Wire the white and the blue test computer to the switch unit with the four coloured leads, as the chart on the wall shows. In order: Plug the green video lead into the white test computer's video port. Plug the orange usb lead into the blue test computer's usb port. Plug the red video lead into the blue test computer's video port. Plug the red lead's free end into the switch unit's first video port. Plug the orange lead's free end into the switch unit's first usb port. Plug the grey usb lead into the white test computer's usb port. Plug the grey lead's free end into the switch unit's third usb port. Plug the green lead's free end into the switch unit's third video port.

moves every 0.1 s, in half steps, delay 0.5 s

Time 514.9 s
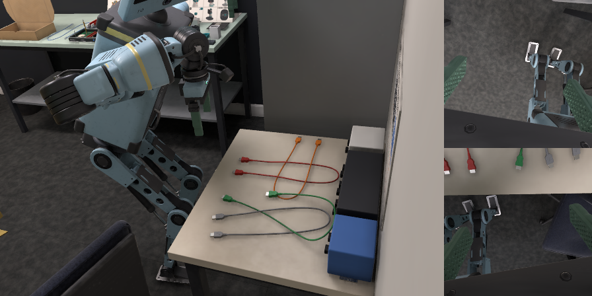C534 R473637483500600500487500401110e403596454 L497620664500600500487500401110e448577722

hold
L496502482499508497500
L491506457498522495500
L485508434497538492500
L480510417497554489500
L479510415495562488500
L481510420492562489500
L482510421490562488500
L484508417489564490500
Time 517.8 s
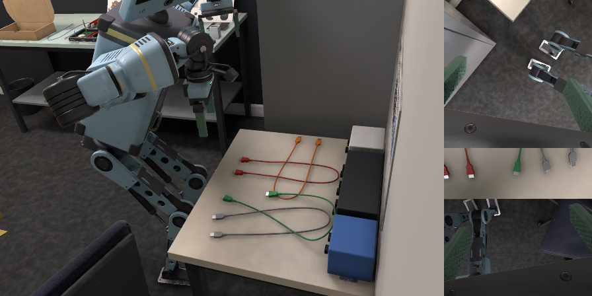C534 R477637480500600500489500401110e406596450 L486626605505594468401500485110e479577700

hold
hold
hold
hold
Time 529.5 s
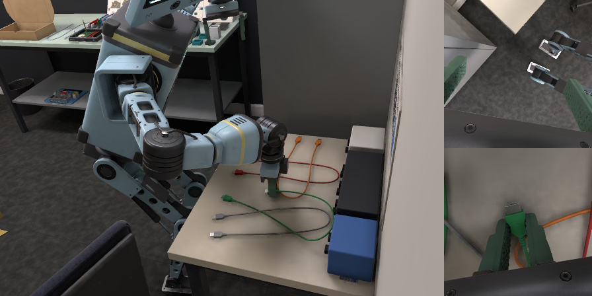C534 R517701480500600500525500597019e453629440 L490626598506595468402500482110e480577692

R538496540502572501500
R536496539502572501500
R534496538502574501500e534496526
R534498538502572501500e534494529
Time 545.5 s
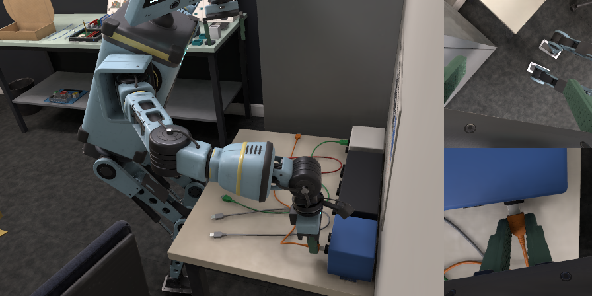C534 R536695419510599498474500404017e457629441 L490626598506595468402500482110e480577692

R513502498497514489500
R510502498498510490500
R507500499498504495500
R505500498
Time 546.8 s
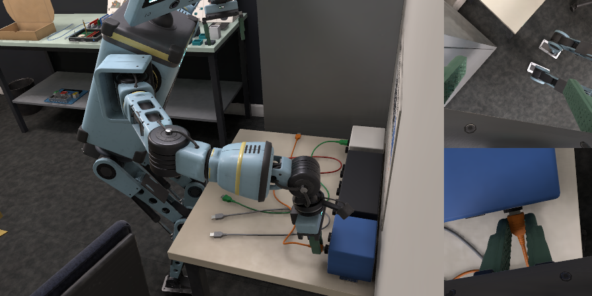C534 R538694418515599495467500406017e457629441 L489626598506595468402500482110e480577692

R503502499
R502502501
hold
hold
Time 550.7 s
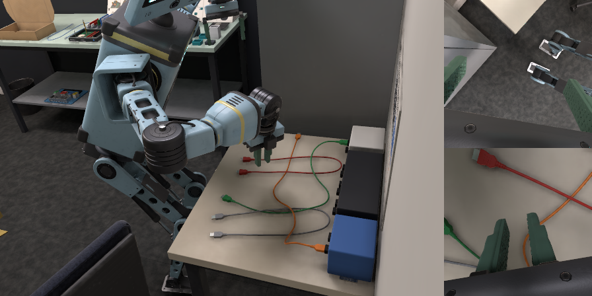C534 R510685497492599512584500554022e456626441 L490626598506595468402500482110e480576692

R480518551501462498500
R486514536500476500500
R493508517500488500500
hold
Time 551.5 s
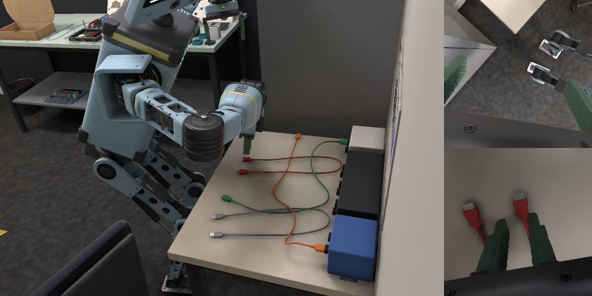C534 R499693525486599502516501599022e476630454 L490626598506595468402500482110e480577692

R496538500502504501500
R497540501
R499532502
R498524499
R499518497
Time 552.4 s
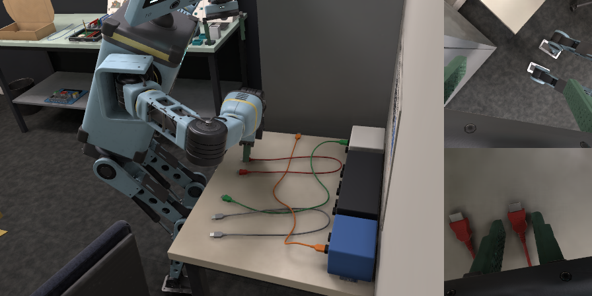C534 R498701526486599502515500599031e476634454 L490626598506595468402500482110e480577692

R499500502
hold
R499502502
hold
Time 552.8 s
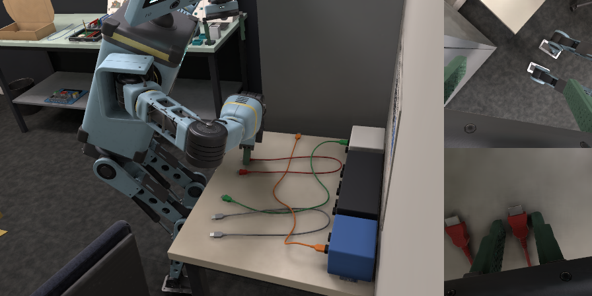C534 R498703526486599502515500599031e476635454 L490626598506595468402500482110e480577692

hold
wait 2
R500494500
R502478496
R509462478500512500500e484474483
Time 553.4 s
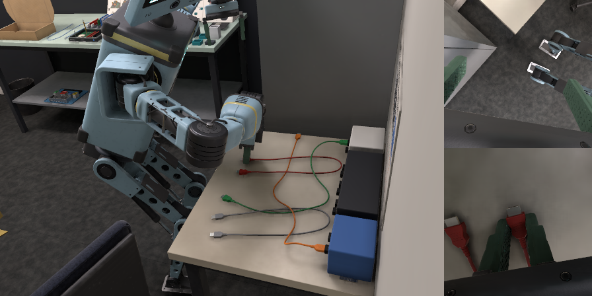C534 R498703526486599502515500599019e476635454 L490626598506595468402500482110e480577692

R521450450500532500500e465464468
R528452433500550500500
R528468429498562499500
R528480429498568499500
R527488431498570499500
R526492432498570499500
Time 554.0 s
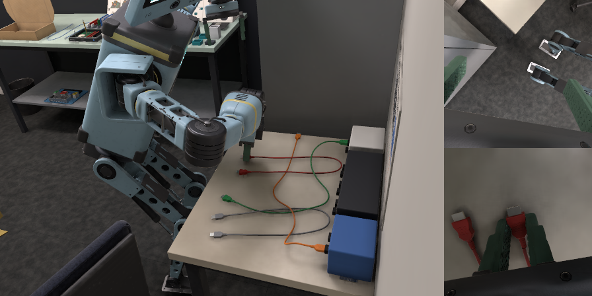C534 R499699524486599503519500598019e475633453 L490626598506595468402500482110e480577692

R527494435498568499500
R528496438498570499500
R527496440498570499500e465490484
R524496440496570498500
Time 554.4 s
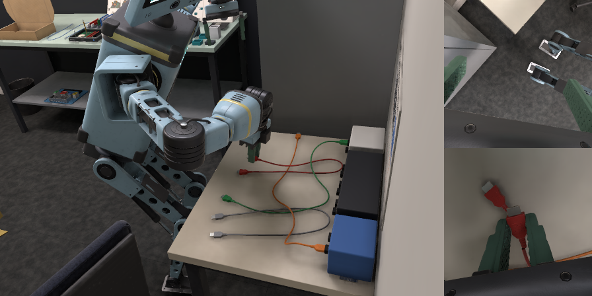C534 R505691509489599508559500581019e463629444 L490626598506595468402500482110e480577692

R522498440496570498500
R520500440498570499500
R518498439498570499500
R518498439497568501500
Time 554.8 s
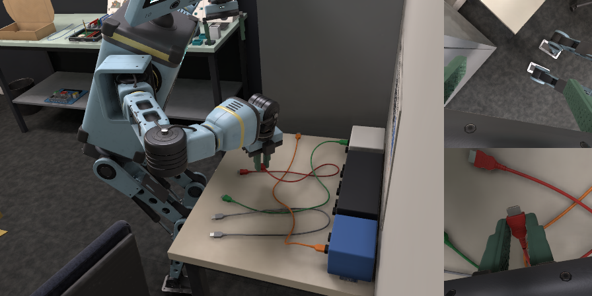C534 R511690495495599512592500540019e454628440 L490626598506595468402500482110e480577692

R519500438497570501500
R521502439500570500500
R520502440500570500500e492496498
R521502439497570501500e498492499
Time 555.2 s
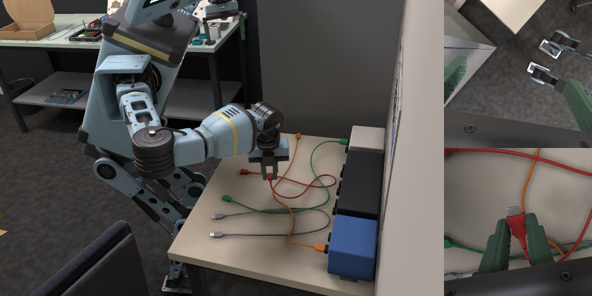C534 R515689482502599511599500488019e448627438 L490626598506595468402500482110e480577692

R525502434497570501500
R526504432499568502500
R528504429499570502500
R528508429499570502500
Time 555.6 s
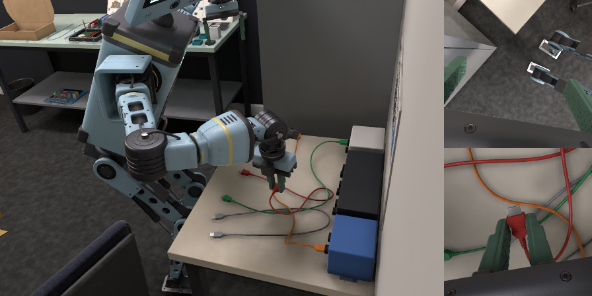C534 R519689468506599508580500440019e444627437 L490626598506595468402500482110e480577692

R532508429498570499500
R536508431498562499500
R538510436500550500500
R536512449500534500500e545500517
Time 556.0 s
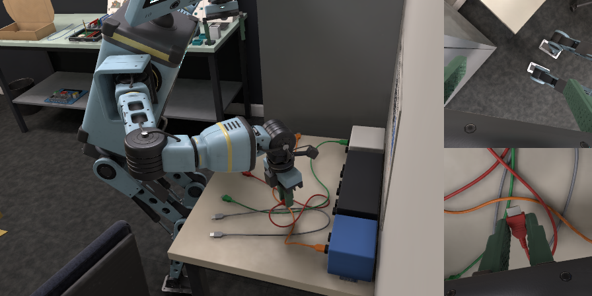C534 R524690454508600503538500408019e445627437 L490626598506595468402500482110e480577692

R531512466
R523506482498502499500
R510504494
hold
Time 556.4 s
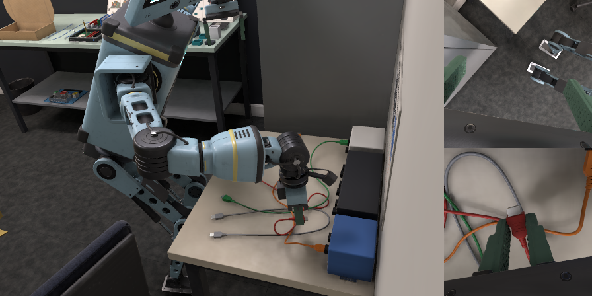C534 R531692439508600499488500401019e450628439 L490626598506595468402500482110e480577692

hold
hold
hold
R509504496501504498500
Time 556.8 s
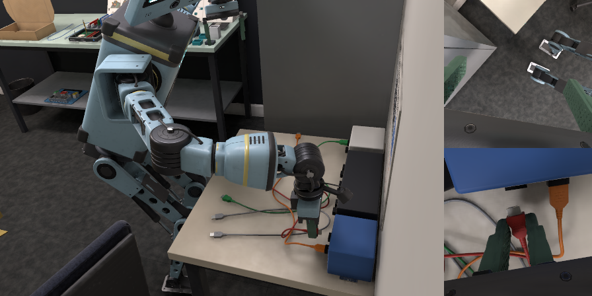C534 R538694430507600498473500404019e458628442 L490626598506595468402500482110e480576692

R517506489499508497500
R516504490
R513500493
R505496494
R499494493
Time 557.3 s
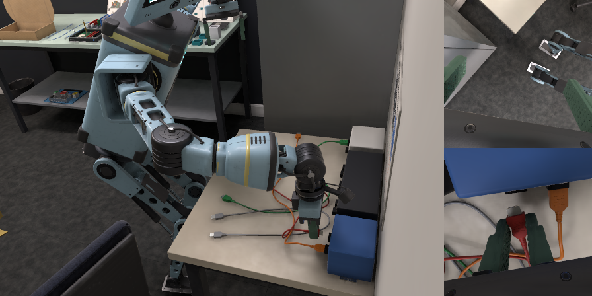C534 R538694430507600498473500404019e458629442 L490626598506595468402500482110e480577692

R500494491
R502492492499502497500
R509496496497508492500
R514500498496512487500
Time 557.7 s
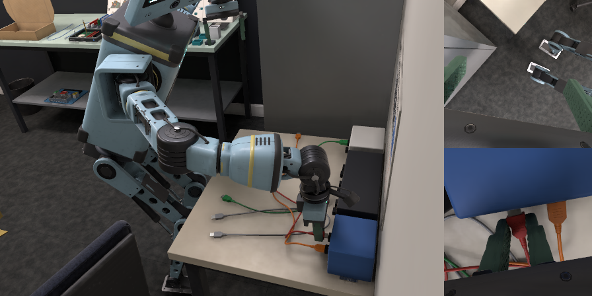C534 R541695428509600497470500405019e461629444 L490626598506595468402500482110e480577692

R513500498497510489500
R511500497
hold
hold
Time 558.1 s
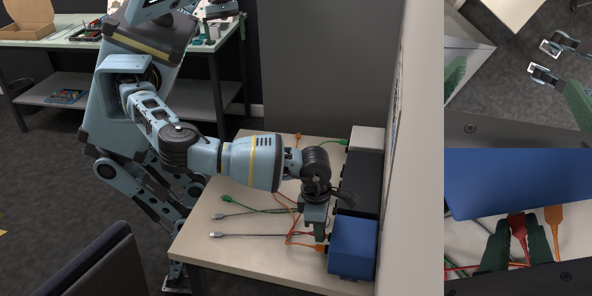C534 R541694428508600498470500405019e462629444 L490626598506595468402500482110e480577692

R513502496498502495500
R518502496497504494500
R521502495
R522502493
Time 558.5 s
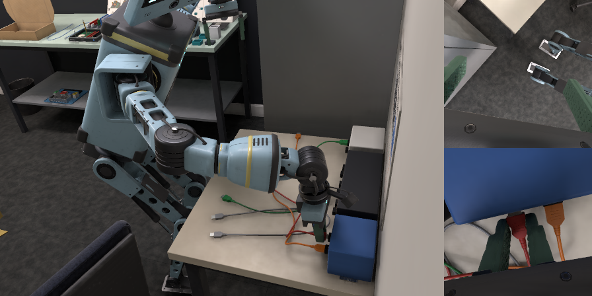C534 R542695428512599496464501407019e460629443 L489626598506595468402500482110e480576692

hold
hold
R508500497
R502500501498500495500
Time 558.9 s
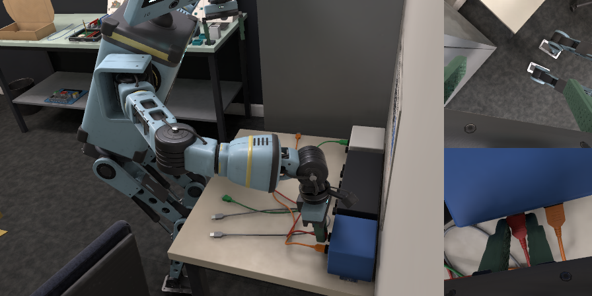C534 R543695427513599495463500407019e460630443 L489626598506595468402500482110e480577692

R501500503
hold
hold
R501500503500500500514
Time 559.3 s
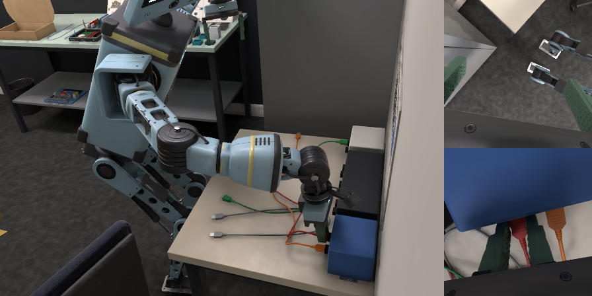C534 R543695427513599495463500407019e461630444 L489626598506595468402500482110e480577692

R501500503500500500505
hold
hold
hold
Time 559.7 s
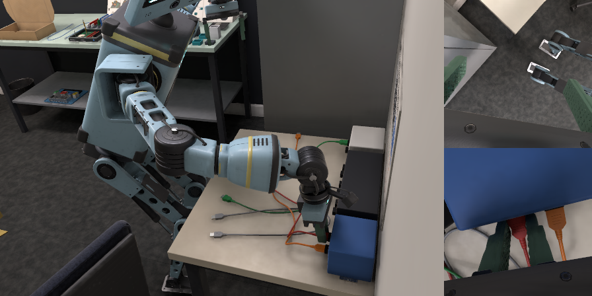C534 R543695427515599494463500407019e460630443 L490626597506595468402500482110e480577692

hold
R500498500
R500484500
R497468505500498500500
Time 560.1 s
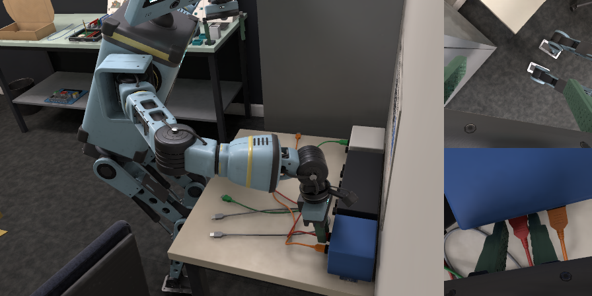C534 R543695428515599494463500407024e460630443 L490626598506595468402500482110e480577692

R482460527500488500500
R466460548500476500500
R459468566500458500500
R456482576502440501500e457488482
R456490576502432501500
R460492572502430501500
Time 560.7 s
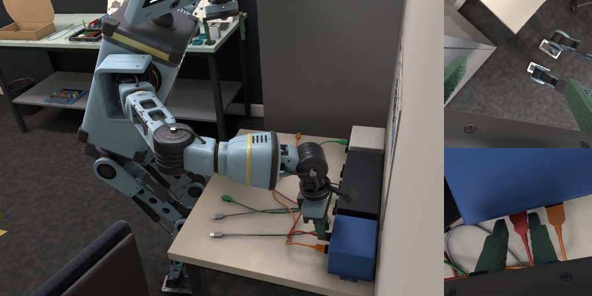C534 R543691428515599494463500407024e459629442 L490626598506595468402500482110e480577692

R463494567501430503500
R463498562499430502500
R465500563500430500500
R468500562502430501500
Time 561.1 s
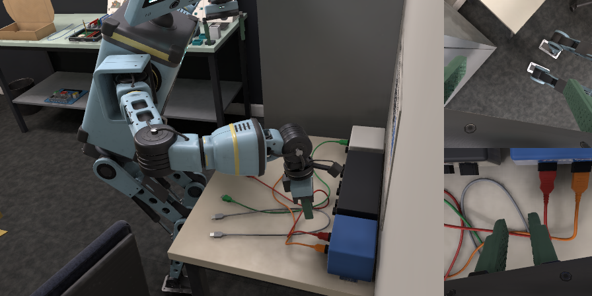C534 R535685441516599499492500400024e449626438 L490626598506595468402500482110e480577692

R468500562501430503500
R469502560499432502500e500496500
R469504560500432500500e502496501
R468506558500432500500e508498502
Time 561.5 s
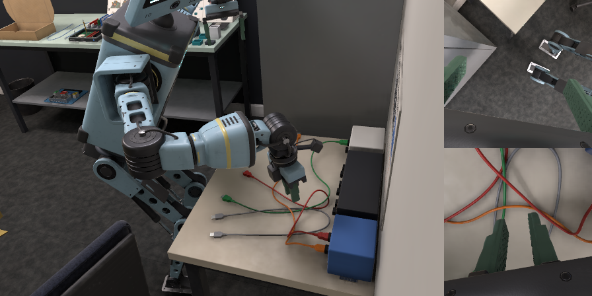C534 R527683456514599506543500410024e444626436 L490626598506595468402500482110e480577692

R466510557499432502500e510502503
R467508559499432502500e514500503
R464510560500432500500
R460514560500430500500
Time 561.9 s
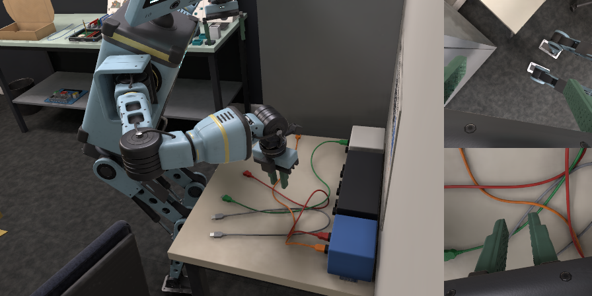C534 R520684469508599512583500444024e443626436 L490626598506595468402500482110e480577692

R461514563500430500500
R464520565500434500500
R468524562500442500500
R471524555500450500500
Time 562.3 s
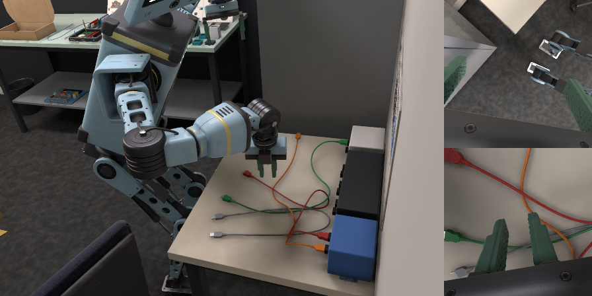C534 R513685482501599514600500492024e445626437 L490626597506595468402500482110e480576692

R478522543500464500500
R485518528500476500500
R491510513
hold
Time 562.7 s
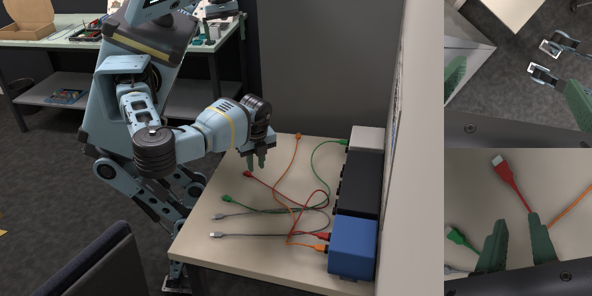C534 R504689496494599512590500543024e450627438 L490626598506595468402500482110e480577692

R500500500500500500500
hold
R500504500500500500507
R497520501502502501500
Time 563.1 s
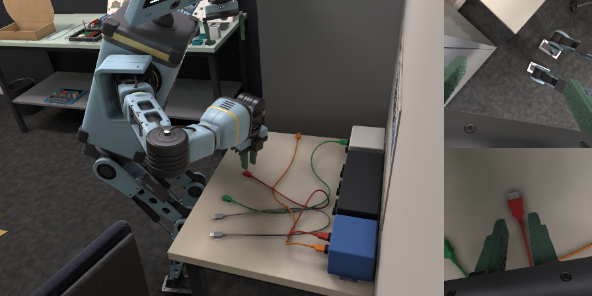C534 R500693505491599510574500567024e456630441 L490626598506595468402500482110e480577692

R497536501e504506505
R497540501
R499534502
R497526501
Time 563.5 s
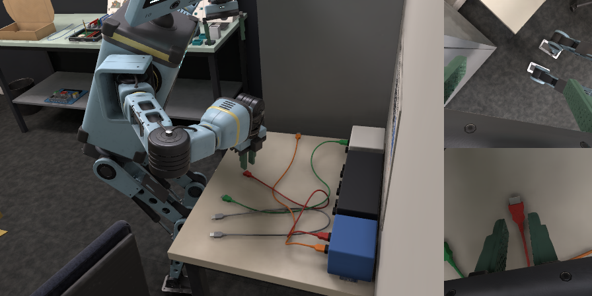C534 R499694506491599510573500568024e456630441 L490626598506595468402500482110e480577692

R499516502
R500508500
hold
hold
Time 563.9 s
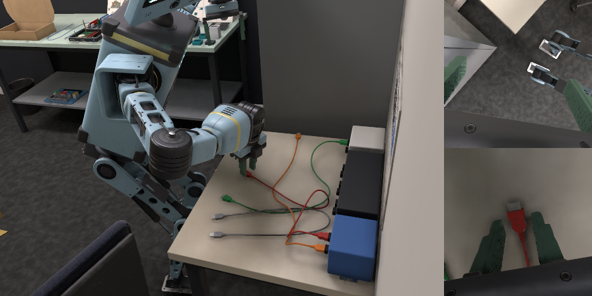C534 R499701506490599510574500567031e456631441 L490626598506595468402500482110e480576692

R500504500500500500469
hold
hold
hold
hold
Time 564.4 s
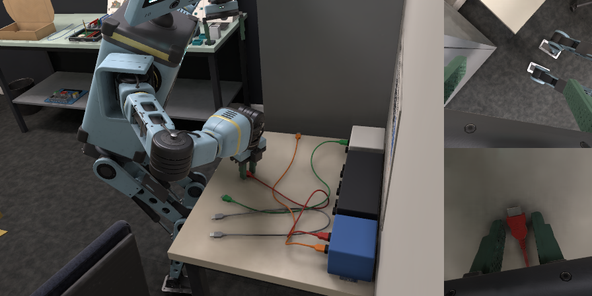C534 R498703506491599510574500567031e457633442 L490626598506595468402500482110e480577692

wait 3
R500500500
R502488501
R507472499502506501500
R524454497500528500500
R541444494498552499500
R555454495498566499500
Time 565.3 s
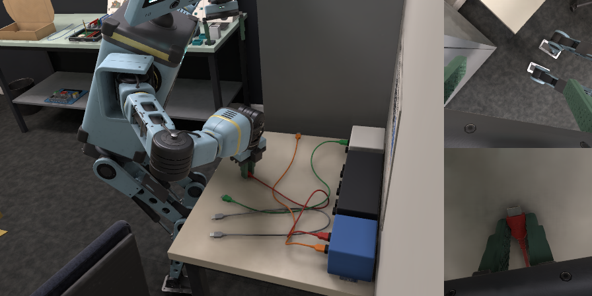C534 R498703506491599510574500567019e457633442 L490626598506595468402500482110e480577692

R561474496497570501500e522488509
R561486496497570501500e524490510
R559490495498570499500e523492512
R556494493498570499500
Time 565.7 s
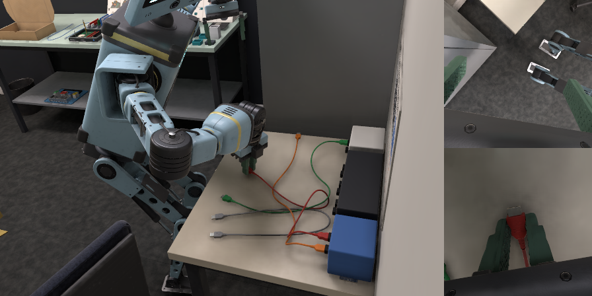C534 R501698506492599511580500561019e457631441 L490626598506595468402500482110e480577692

R552498491498570499500
R550498495498570499500
R552498495497572501500
R554500496497570501500
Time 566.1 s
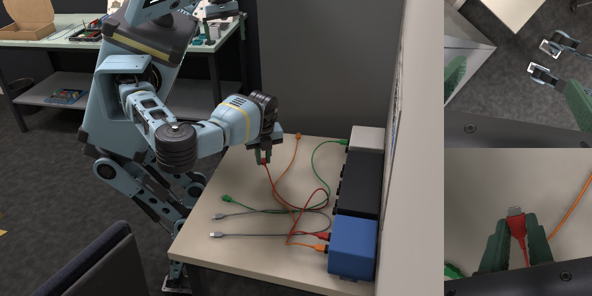C534 R513691505497599512599501513019e461628443 L490626598506595468402500482110e480577692

R552502495497570501500e530496520
R553504494500570500500e531498523
R553504494500570500500e532502526
R555504495499572502500e536500530
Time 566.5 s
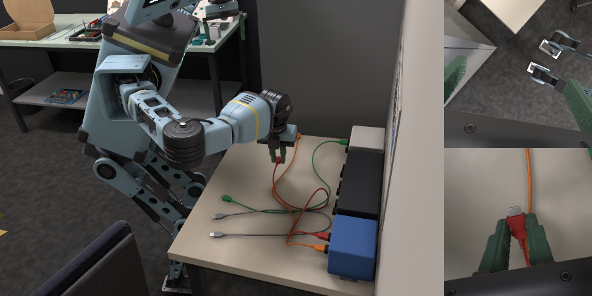C534 R525690503504599511592500462019e465628446 L490626598506595468402500482110e480577692

R557504494499570502500
R560506493499570502500
R563510492499570502500
R559514490498560499500
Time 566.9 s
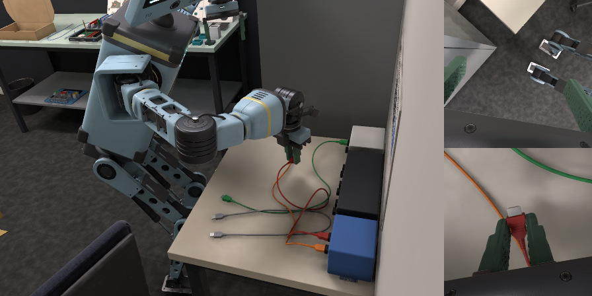C534 R536690502508600506560500420019e472628450 L490626598506595468402500482110e480577692

R551516488498550499500
R542514488500530500500
R531510492e518500523
R518506496
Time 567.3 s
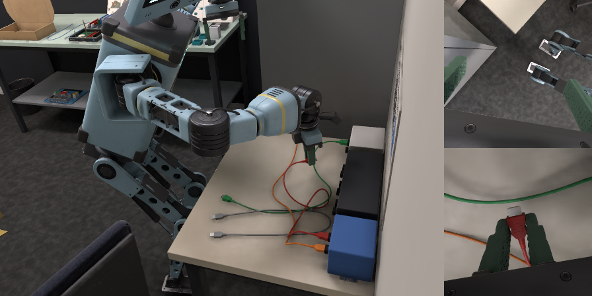C534 R549691501508600502510501401019e480629458 L490626598506595468402500482110e480577692

R507500499
hold
hold
R506498492499502497500
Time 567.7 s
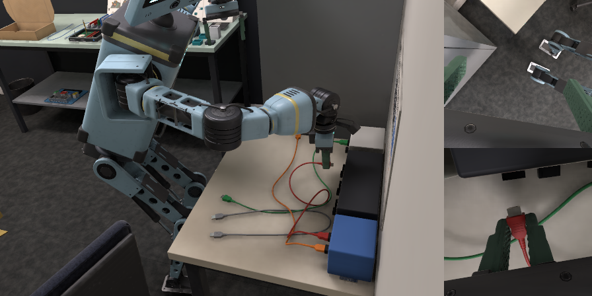C534 R560694498507600498474500403019e487631466 L490626598506595468402500482110e480577692

R515496485
R515494485
R511496492
R505496496
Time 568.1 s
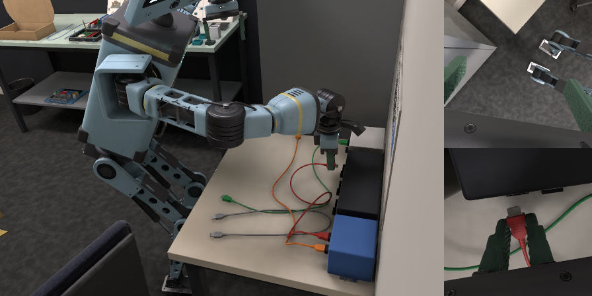C534 R562695498507600498474500403019e489631467 L490626598506595468402500482110e480577692

R501494494
R500490491
R503490490499502497500
R508494493497508492500
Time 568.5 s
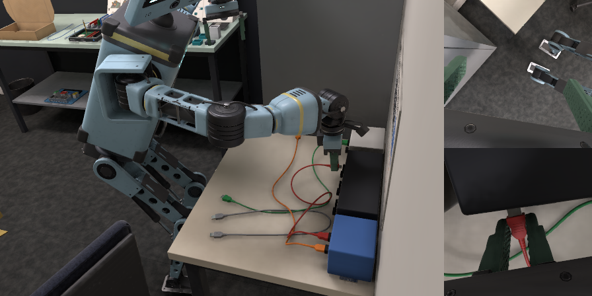C534 R565694495508600498473500404019e489631468 L490626598506595468402500482110e480577692

R513498498495514488500
R511498497497512489500
hold
hold
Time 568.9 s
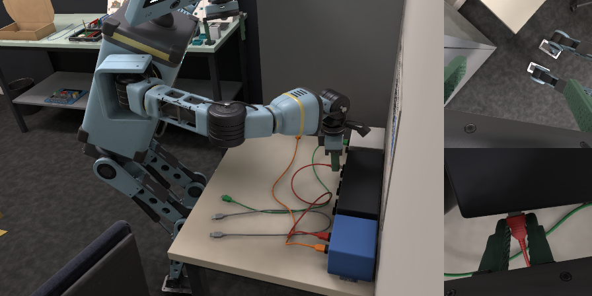C534 R565694495507600499474501403019e489631468 L490626598506595468402500482110e480577692

R512498495496502495500
R514500494497504494500
R517500493
R520500492
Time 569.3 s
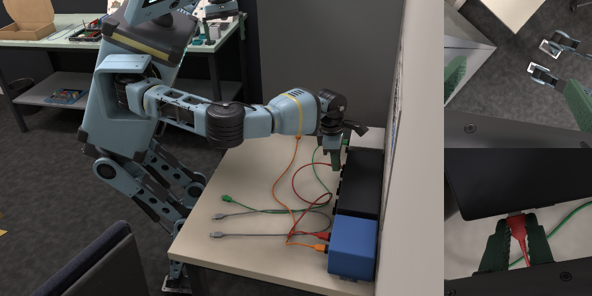C534 R566694495512599497468501405019e489631467 L489626598506595468402500482110e480577692

R518500491
hold
R506498497
R498498499
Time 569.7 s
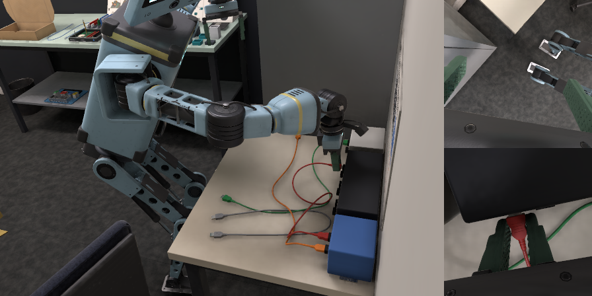C534 R566694495513599495466500406019e489631468 L489626598506595468402500482110e480577692

hold
hold
hold
R498498499496500487500
